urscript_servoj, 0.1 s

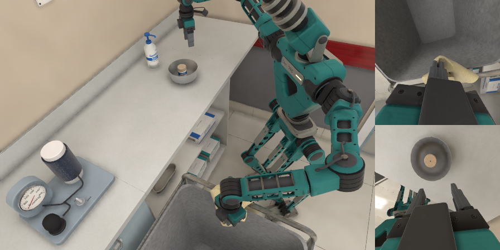R joints -19 121 27 90 119 -95 14, 409 -431 1110, 0 0 -100, 0 -100 0, 66. L joints 105 56 -118 76 -78 77 -143, 513 402 901, 0 0 -100, 34 -94 0, 4. Torso joints 166. Camera 660 711 1772, -11 -66 -74, -96 26 -9
servoj([-0.3297, 2.1090, 0.4748, 1.5662, 2.0784, -1.6548, 0.2362]) # right
rq_move(76) # right
servoj([1.8311, 0.9714, -2.0655, 1.3276, -1.3594, 1.3372, -2.4988]) # left
rq_move(244) # left
set_torso([0.166])

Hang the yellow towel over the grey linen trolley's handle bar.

servoj([1.7570, 0.9644, -2.0672, 1.3201, -1.3736, 1.2643, -2.4951]) # left
rq_move(255) # left
